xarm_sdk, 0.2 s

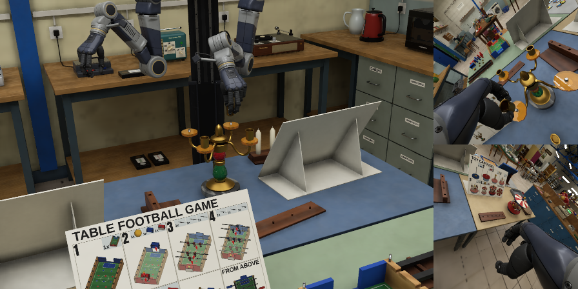R 306 -402 369, 0 0 -100, 88 -47 0, 43, tips 15 17 124, 24 76 125, 7 76 125, -10 41 66, -21 39 59. L 480 97 268, 0 0 -100, -93 -38 0, 20, tips 15 -29 124, 24 -64 125, 6 -64 125, -10 -43 56, -22 -42 51. Base. Camera 2085 65 811, -92 -1 -39, 0 100 -3
right.set_servo_cartesian([305.7, -401.7, 368.6, -179.9, 0.2, 61.8])
right.set_gripper_position(385)
right.move_thumb(15.2, 17.4, 124.0)
right.move_index(23.7, 75.9, 125.0)
right.move_middle(6.7, 76.0, 125.2)
right.move_ring(-9.6, 40.5, 66.3)
right.move_little(-21.4, 39.4, 59.2)
left.set_servo_cartesian([480.0, 97.0, 267.6, -179.8, 0.0, -67.7])
left.set_gripper_position(178)
left.move_thumb(15.0, -29.1, 124.1)
left.move_index(23.7, -64.0, 125.1)
left.move_middle(5.6, -64.3, 124.9)
left.move_ring(-10.0, -43.2, 56.0)
left.move_little(-22.0, -41.6, 50.8)
base.move(0.0, 0.0, 0.0)

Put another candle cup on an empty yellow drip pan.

right.set_servo_cartesian([305.6, -401.6, 368.7, -180.0, 0.2, 61.8])
right.set_gripper_position(383)
right.move_thumb(14.4, 17.4, 124.0)
right.move_ring(-9.6, 40.6, 66.4)
right.move_little(-20.9, 39.4, 58.4)
left.set_servo_cartesian([479.6, 96.9, 265.9, -179.8, 0.0, -67.8])
left.set_gripper_position(46)
left.move_thumb(15.9, -45.0, 119.2)
left.move_index(22.5, -55.0, 122.5)
left.move_middle(6.3, -57.1, 121.8)
left.move_ring(-10.2, -42.6, 55.8)
left.move_little(-21.5, -41.6, 51.1)
